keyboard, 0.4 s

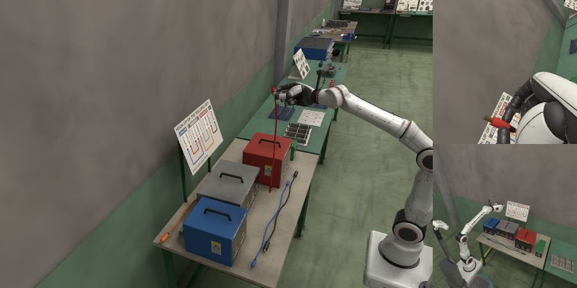R 240 562 1346, -98 20 8, 11 12 99, 0, tips 25 50 154, 27 80 156, 9 64 89, -15 61 79, -31 59 72. Base. Camera 1318, -1 52 85, 100 3 0

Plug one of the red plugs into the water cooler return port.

> d1 f1 w1 x1
